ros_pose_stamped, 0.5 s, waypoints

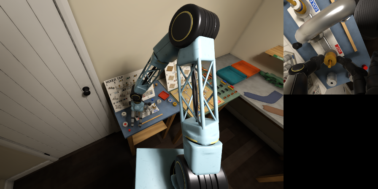R 514 242 68, 6 0 -100, -99 8 -6, 31, tips 0 -29 178, 30 119 162, 0 25 179, -30 125 157. Base. Camera 17 205 906, 64 1 -77, 1 -100 0
pose: {position: {x: 0.5139, y: 0.2421, z: 0.0685}, orientation: {x: -0.677, y: 0.736, z: -0.021, w: 0.022}}
gripper: {position: 0.0308}
thumb: {thumb_x: 0.0000, thumb_y: -0.0291, thumb_z: 0.1778}
index: {index_x: 0.0303, index_y: 0.1192, index_z: 0.1619}
middle: {middle_x: 0.0000, middle_y: 0.0250, middle_z: 0.1793}
ring: {ring_x: -0.0303, ring_y: 0.1247, ring_z: 0.1569}
base: {forward: 0.0000, left: 0.0000, turn_left: 0.000}

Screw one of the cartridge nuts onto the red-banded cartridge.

pose: {position: {x: 0.5119, y: 0.2435, z: 0.0677}, orientation: {x: -0.361, y: 0.929, z: -0.079, w: 0.031}}
gripper: {position: 0.0158}
thumb: {thumb_x: 0.0000, thumb_y: -0.0165, thumb_z: 0.1733}
index: {index_x: 0.0303, index_y: 0.1226, index_z: 0.1587}
middle: {middle_x: 0.0000, middle_y: 0.0173, middle_z: 0.1772}
ring: {ring_x: -0.0303, ring_y: 0.1254, ring_z: 0.1568}
